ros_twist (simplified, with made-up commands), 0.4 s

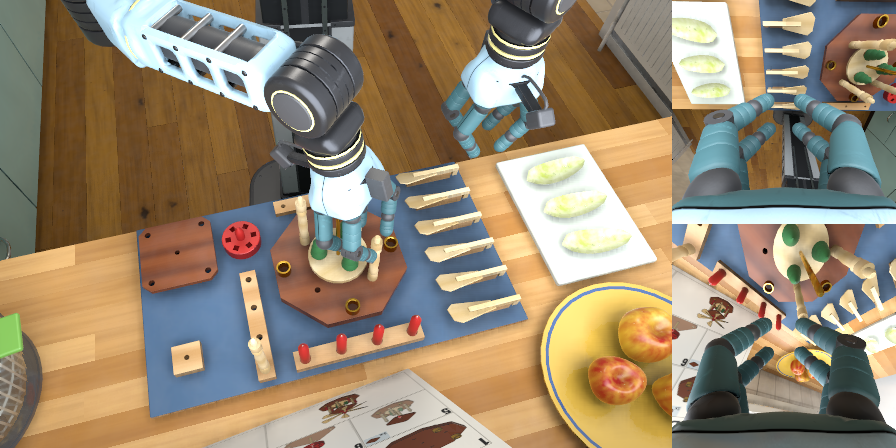R 586 51 197, 15 22 -96, -82 57 0, 23, tips 19 -20 131, 19 20 131, -19 20 131, -19 -20 131. L 470 212 230, 0 0 -100, 18 -98 1, 20, tips 19 18 131, 19 -18 131, -19 -17 131, -19 18 131. Base. Camera 886 -4 738, -51 4 -86, 8 100 0

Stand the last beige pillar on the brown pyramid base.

right_twist: {linear: {x: 0.075, y: -0.098, z: 0.003}, angular: {x: 0.05, y: -0.03, z: -0.15}}
right_gripper: {position: 0.026}
right_thumb: {thumb_x: 0.000, thumb_y: -0.005, thumb_z: 0.000}
right_index: {index_x: 0.000, index_y: 0.005, index_z: 0.000}
right_middle: {middle_x: 0.000, middle_y: 0.003, middle_z: 0.000}
right_ring: {ring_x: 0.000, ring_y: -0.003, ring_z: 0.000}
left_twist: {linear: {x: 0.000, y: 0.000, z: 0.000}, angular: {x: 0.00, y: 0.00, z: 0.00}}
left_gripper: {position: 0.020}
left_thumb: {thumb_x: 0.000, thumb_y: 0.000, thumb_z: 0.000}
left_index: {index_x: 0.000, index_y: 0.000, index_z: 0.000}
left_middle: {middle_x: 0.000, middle_y: 0.000, middle_z: 0.000}
left_ring: {ring_x: 0.000, ring_y: 0.000, ring_z: 0.000}
cmd_vel: {linear: {x: 0.000, y: 0.000}, angular: {z: 0.000}}
